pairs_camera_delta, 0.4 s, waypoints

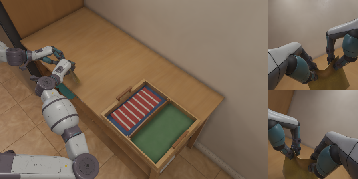R -383 -123 1285, 9 0 100, 49 -87 -5, 0, tips 22 39 153, 29 58 153, 7 60 155. L -442 -168 1319, 59 39 71, -67 73 15, 0, tips 21 -45 155, 33 -63 155, 6 -64 155. Base. Camera 1114, -1 -59 -81

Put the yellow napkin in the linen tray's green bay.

R: position x=+49 y=-32 z=-23 rotation rx=-6.3 ry=-4.8 rz=+3.6 thumb thumb_x=+3 thumb_y=+30 thumb_z=-11 index index_x=-1 index_y=-17 index_z=-8 middle middle_x=+0 middle_y=-10 middle_z=-5 | L: position x=+48 y=-35 z=-23 rotation rx=-6.1 ry=-5.2 rz=+3.7 thumb thumb_x=+4 thumb_y=-32 thumb_z=-12 index index_x=-4 index_y=+17 index_z=-8 middle middle_x=+1 middle_y=+8 middle_z=-4 | base forward=+0 left=+0 turn_left=+0.0
